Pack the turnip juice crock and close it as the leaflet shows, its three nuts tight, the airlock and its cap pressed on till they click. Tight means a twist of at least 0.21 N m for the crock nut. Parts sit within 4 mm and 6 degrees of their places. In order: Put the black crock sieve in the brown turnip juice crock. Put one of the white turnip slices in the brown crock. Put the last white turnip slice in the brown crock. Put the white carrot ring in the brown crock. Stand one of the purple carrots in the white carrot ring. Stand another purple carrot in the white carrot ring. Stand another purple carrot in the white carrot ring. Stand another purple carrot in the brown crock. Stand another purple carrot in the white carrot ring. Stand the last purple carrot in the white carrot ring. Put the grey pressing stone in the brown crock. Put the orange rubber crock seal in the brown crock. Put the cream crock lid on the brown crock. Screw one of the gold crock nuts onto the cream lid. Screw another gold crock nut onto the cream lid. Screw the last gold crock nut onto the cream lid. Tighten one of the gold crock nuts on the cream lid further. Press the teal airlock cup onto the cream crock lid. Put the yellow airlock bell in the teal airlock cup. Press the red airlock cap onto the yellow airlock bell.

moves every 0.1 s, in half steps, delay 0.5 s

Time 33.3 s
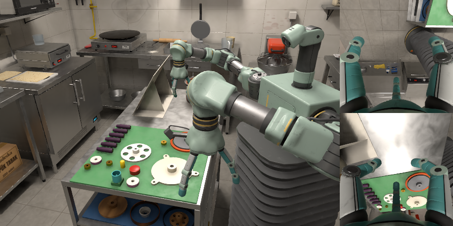C527 R508646598499600502553502415074t500454646i539522646m461522647e575607617 L519615390500600500473500596142t500582647i571459647m429459647e579574356

hold
R483496458
R463496415499498502500
R447498379e399510453 Le496502502
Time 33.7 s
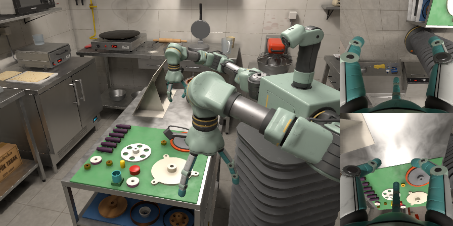C527 R503646587500600503554502416074t500454646i539522646m461522647e565609614 L519615390500600500473500596142t500582647i571459647m429459647e579574355

R442498369500498500500
R446498367498498499500e393498435 Le496502502
R450496368e397490431 Le496502502
R450494368e402482424
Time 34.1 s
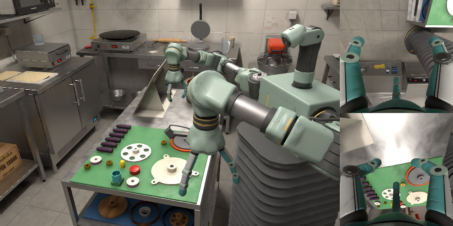C527 R502646585500600502554502416075t500454646i539522646m461522647e564609614 L520615390500600500473500596142t500582647i571459647m429459647e579574355

R449494367499498502500e404480418
R448494364
R450494366
R452496363500498500500e411488394
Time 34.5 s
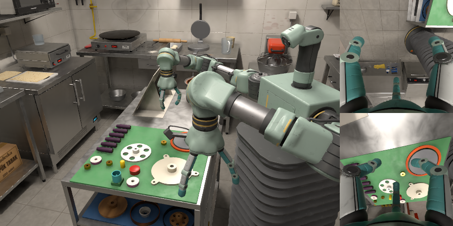C527 R493646564500600502555502417075t500454646i539522646m461522647e547611605 L519615390500600500473500596142t500582647i571459647m429459647e579574355

R454496364e418488389
R454498361e426486385
R454498364499498502500e431496379
R455502362e439496375
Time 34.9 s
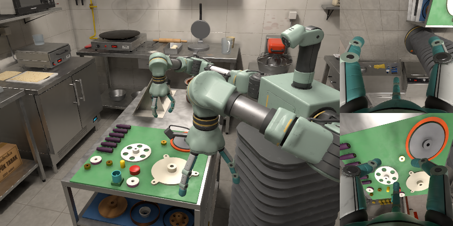C527 R484646542500600501556501417075t500454646i539522646m461522647e532608593 L520615390500600500473500596142t500582647i571459647m429459647e579575355

R460506363499498502500e446506370
R461512365499498502500e453506365
R460518369
R459526370499498502500
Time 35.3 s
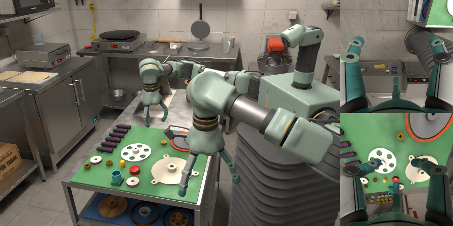C527 R476646519500600502556501417075t500454646i539522646m461522647e519606575 L519615390500600500473500596142t500582647i571459647m429459647e579574355

R459536376
R462550383499498502500
R467564392
R473582416499498502500
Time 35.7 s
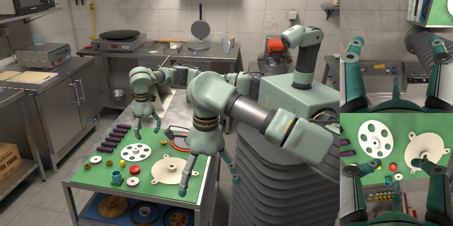C527 R469648497500600501557501418075t500454646i539522646m461522647e510605555 L520615389500600500473500596142t500582647i571459647m429459647e579575355

R481592441499498502500
R490586468
R497566487
R501536498
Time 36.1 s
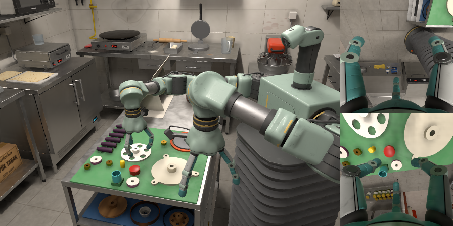C527 R462654476500600501558501419075t500454646i539522646m461522647e506607533 L520615389500600500473500596142t500582647i571459647m429459647e579575355

R503516503
hold
hold
hold
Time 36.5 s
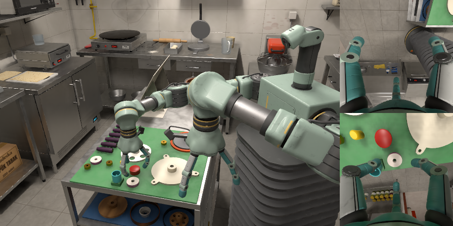C527 R459668466500600501559500419075t500454646i539522646m461522647e506615518 L520615389500600500473500596142t500582647i571459647m429459647e579575355

hold
hold
R503498505
hold
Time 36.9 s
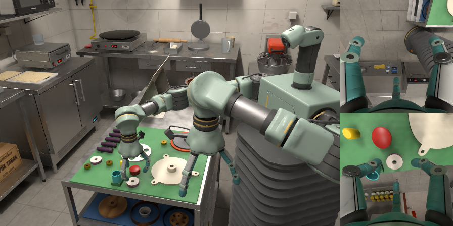C527 R459672465500600501559501419075t500454646i539522646m461522647e507618518 L520615389500600500473500596142t500582647i571459647m429459647e579575355

R503498505
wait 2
R500516503
R497536503
R497556503
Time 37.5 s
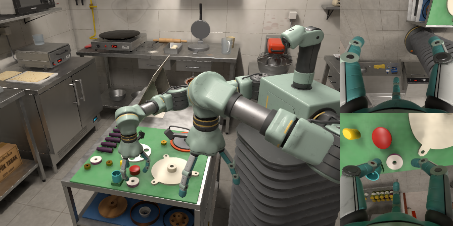C527 R459672466500600501559501419075t500454646i539522646m461522647e507618518 L520615389500600500473500596142t500582647i571459647m429459647e579575355

R497560503
R500554503
R500538503
R502522501
hold
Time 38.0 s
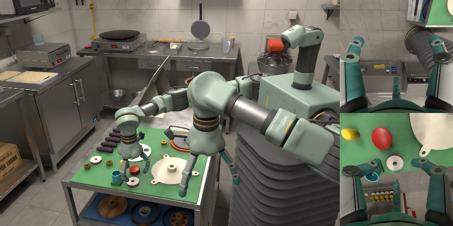C527 R459674466500600501559501419075t500454646i539522646m461522647e507620518 L520615389500600500473500596142t500582647i571459647m429459647e579575355

hold
Rt500504500i497498500m504498500
Rt500512500i490494500m511494500
R503500503i490494500
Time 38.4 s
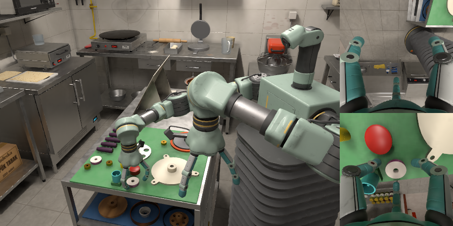C527 R458684466500600501559501419075t500454646i539522646m461522647e507625517 L520615389500600500473500596142t500582647i571459647m429459647e579575355

Rt500512500i490494500m511494500
Rt500505500i496498500m504498500
Rt500506499i493496498m508495498
Rt500513496i484491494m518490493
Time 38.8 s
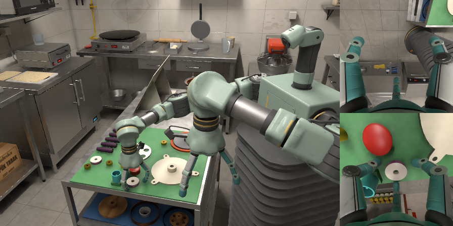C527 R458685466500600501559501419073t500455646i539522646m461522647e508626517 L520615389500600500473500596142t500582647i571459647m429459647e579575355

Rt500520492i475486488m526485487
hold
Rt500519492
hold
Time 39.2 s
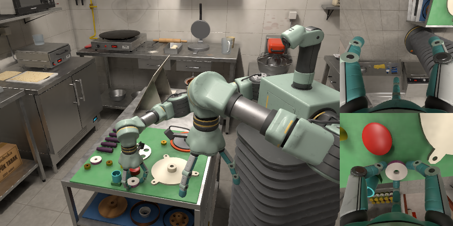C527 R458685466500600500559500419048t500469646i528516646m472516647e508626517 L520615389500600500473500596142t500582647i571459647m429459647e579575355

hold
R502472504i476486488
R502444507
R506406515
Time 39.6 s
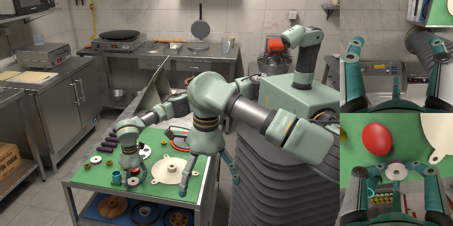C527 R458685466500600501559501419043t500471646i526515646m474515646e508626517 L520615389500600500473500596142t500582647i571459647m429459647e579575355

R513384529498500499500
R522376549
R531382567
R540398587
R547412603
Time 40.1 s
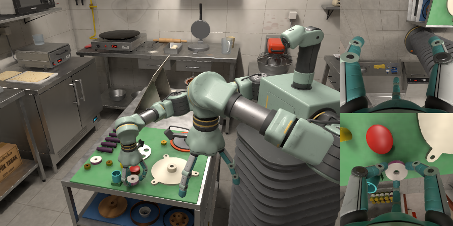C527 R458681466500600501559501419043t500471646i526515646m474515646e507624517 L519615389500600500473500596142t500582647i571459647m429459647e579575355

R553428616
R553440621
R556450624
R558460625
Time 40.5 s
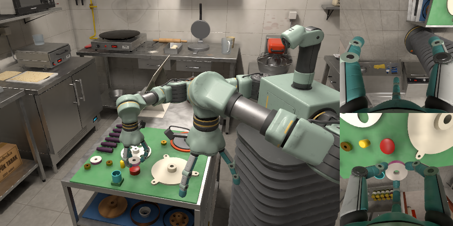C527 R461662474500600500559500419043t500471646i526515646m474515646e506613526 L520615389500600500473500596142t500582647i571459647m429459647e579575355

R558468628
R558476631
R558480631
R561484630
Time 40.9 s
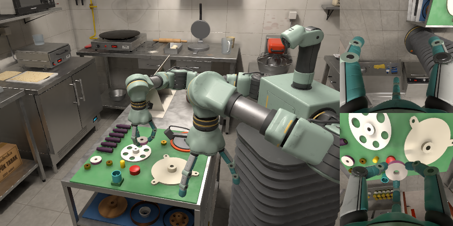C527 R468650492500600500559500419043t500471646i526515646m474515646e508606547 L520615389500600500473500596142t500582647i571459647m429459647e579575355

R561488630
R560492632
R560496632
R563500632
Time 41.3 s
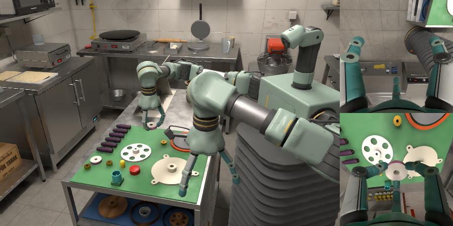C527 R477645513500600500559500419043t500471646i526515646m474515646e515604568 L520615389500600500473500596142t500582647i571459647m429459647e579575355

R565500631
R565498631
R564498630
R562500629
